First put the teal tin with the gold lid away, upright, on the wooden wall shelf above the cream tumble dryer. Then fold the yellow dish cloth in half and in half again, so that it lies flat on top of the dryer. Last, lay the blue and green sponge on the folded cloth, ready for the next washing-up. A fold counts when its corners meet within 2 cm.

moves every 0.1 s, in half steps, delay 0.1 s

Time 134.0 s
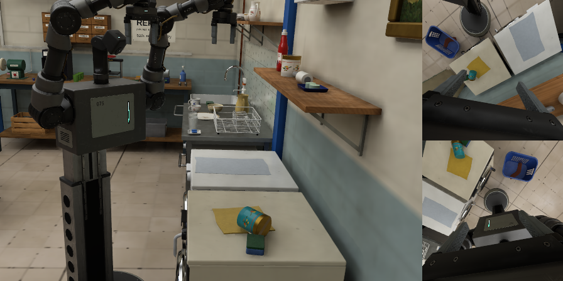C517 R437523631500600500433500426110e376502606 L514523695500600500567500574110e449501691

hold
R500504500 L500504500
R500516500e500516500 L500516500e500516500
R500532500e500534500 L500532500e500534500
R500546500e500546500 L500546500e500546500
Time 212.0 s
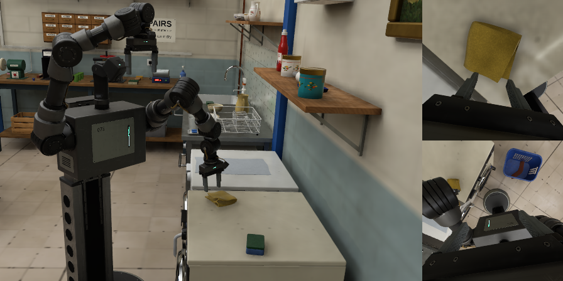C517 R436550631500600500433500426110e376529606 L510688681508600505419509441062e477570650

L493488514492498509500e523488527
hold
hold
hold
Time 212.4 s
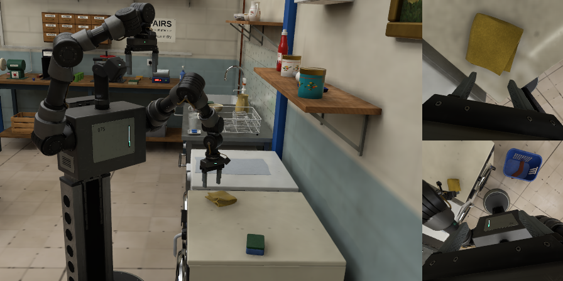C517 R437550631500600500433500426110e376529606 L508686684501600500420500440070e482567656

L500500500
hold
L500500500500496500500
L498502499502490501500
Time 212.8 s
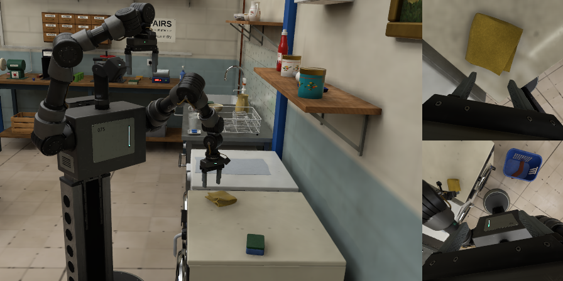C517 R437550631500600500433500426110e376529606 L508686684501600500420500440070e482567656

L497502498503484499496
L496504495503478499500
L493506493504470498493
L491508492504464498500
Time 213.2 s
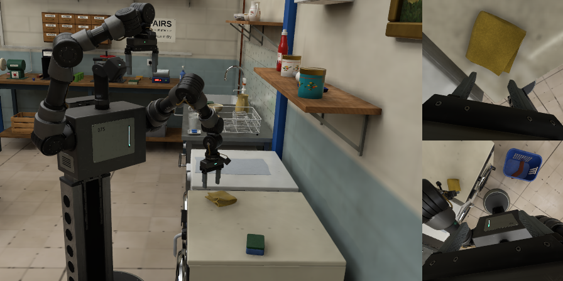C517 R437550631500600500433500426110e376529606 L508686683501600501429501430062e480568654

L491506492504462498496
L493506493504462498500
L493508493504462498497
L493508493504462498500
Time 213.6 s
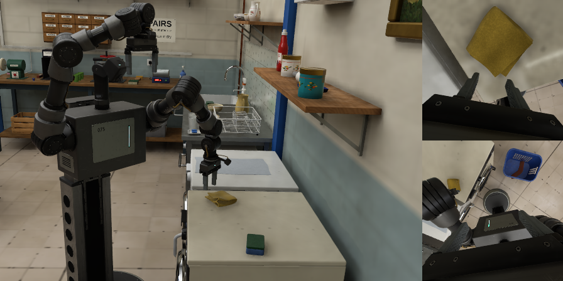C517 R437550631500600500433500426110e376529606 L506688682501600504447504416059e478570651

L493506493504462498496e487506487
L493506493504462498500e489504491
L493506496504464498500
L495506497504468498500
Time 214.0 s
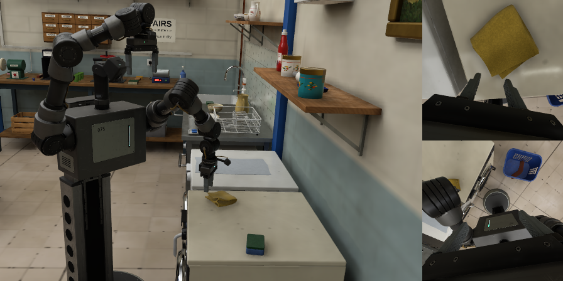C517 R437550631500600500433500426110e376529606 L505689680501600508474508404052e475572648

L495514497502478497500
L494526494501488498500
L495534497500496500503
L498530499
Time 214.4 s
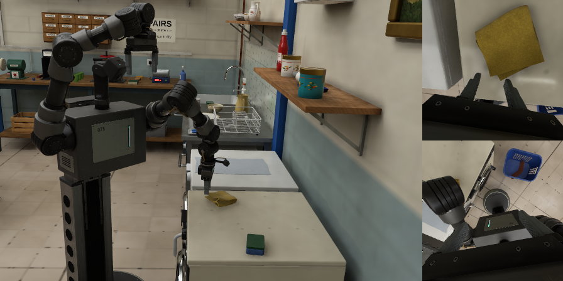C517 R436550631500600500433500426110e376529606 L504692680502600509488510401052e474575646

L500526500
L500522500500500500494
L498516499500500500488
L499508494503500499500
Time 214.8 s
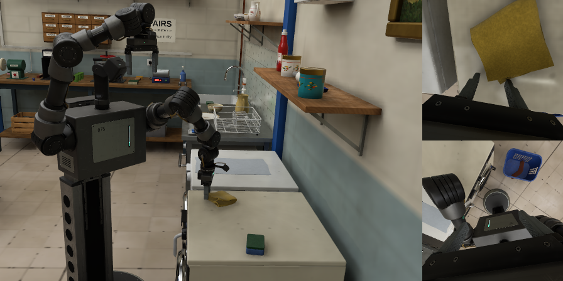C517 R437550631500600500433500426110e376529606 L504698679501600509488509401054e477580644

L500504493503500499490
L498504492
L499504494502502501496
L499504494504502501500
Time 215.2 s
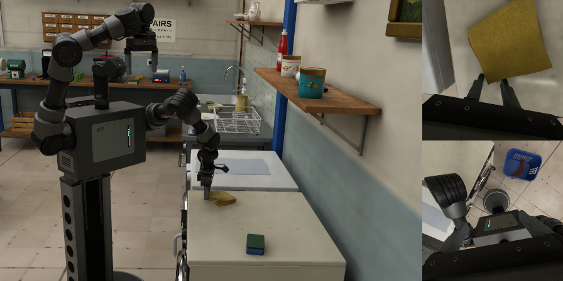C517 R436550631500600500433500426110e376529606 L504699678502599510488510401032e475581643

L499504494504500501495
L498504492
L498504492500500500496e498498499
Le504492505
